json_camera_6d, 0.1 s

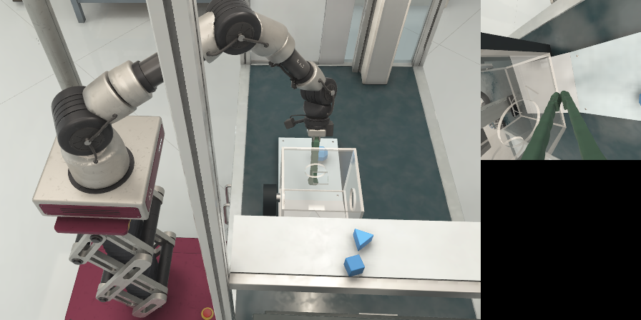R 209 53 1349, 0 92 38, 6 -38 92, 0. Camera 1232, -3 -61 -79
{"arm": {"position": [0.209, 0.053, 1.349], "rotation": [-0.998, -0.018, 0.052, 0.055, -0.380, 0.923], "gripper": 0.000}}

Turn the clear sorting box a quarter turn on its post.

{"arm": {"position": [0.210, 0.057, 1.349], "rotation": [-0.998, -0.016, 0.056, 0.058, -0.374, 0.925], "gripper": 0.000}}
